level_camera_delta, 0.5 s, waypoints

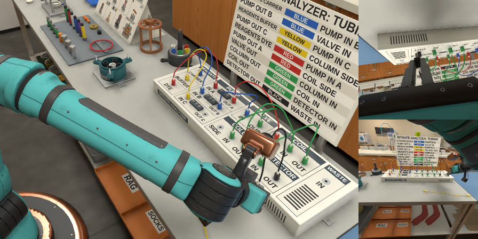R 177 639 507, 52 64 56, -73 0 68, 12. Camera 769, 0 65 76, 100 0 0

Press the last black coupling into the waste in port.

R613500501522450488488
